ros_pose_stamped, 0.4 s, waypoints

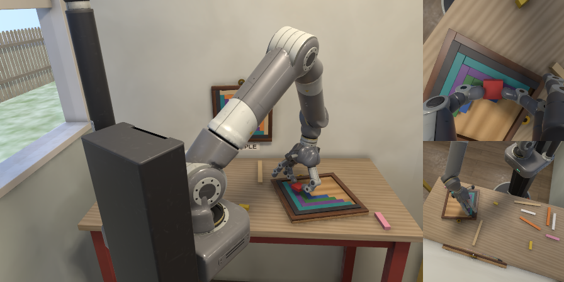R 588 -2 912, -12 10 -99, 32 95 6, 31, tips 0 -30 158, 30 107 170, 0 25 160, -30 105 170. Base. Camera -383 -481 1573, 66 63 -40, 67 -74 -6
pose: {position: {x: 0.5883, y: -0.0020, z: 0.9118}, orientation: {x: -0.158, y: -0.984, z: -0.041, w: 0.066}}
gripper: {position: 0.0315}
thumb: {thumb_x: 0.0000, thumb_y: -0.0296, thumb_z: 0.1576}
index: {index_x: 0.0303, index_y: 0.1065, index_z: 0.1702}
middle: {middle_x: 0.0000, middle_y: 0.0252, middle_z: 0.1602}
ring: {ring_x: -0.0303, ring_y: 0.1053, ring_z: 0.1704}
base: {forward: 0.0000, left: 0.0000, turn_left: 0.000}

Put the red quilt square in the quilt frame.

pose: {position: {x: 0.6347, y: -0.0452, z: 0.9025}, orientation: {x: -0.338, y: -0.938, z: -0.049, w: 0.054}}
gripper: {position: 0.0167}
thumb: {thumb_x: 0.0000, thumb_y: -0.0272, thumb_z: 0.1568}
index: {index_x: 0.0303, index_y: 0.1062, index_z: 0.1704}
middle: {middle_x: 0.0000, middle_y: 0.0216, middle_z: 0.1579}
ring: {ring_x: -0.0303, ring_y: 0.1054, ring_z: 0.1703}
base: {forward: 0.0003, left: 0.0000, turn_left: 0.000}
